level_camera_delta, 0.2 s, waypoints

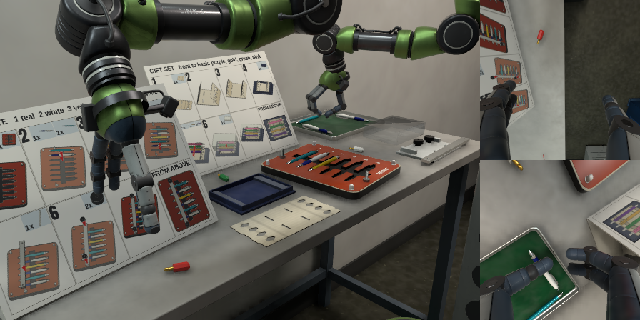R 248 376 1413, -30 95 -7, -90 -31 -30, 18, tips 0 -18 130, 12 16 131, -12 17 131. L -151 261 563, 0 100 0, 58 0 -82, 126, tips 0 75 145, 12 -74 147, -12 -74 147. Base. Camera 449, 0 34 94, 100 1 0

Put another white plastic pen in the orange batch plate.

R504512537503477489499t500500500i500500500m500500500 L500500500 B500500500
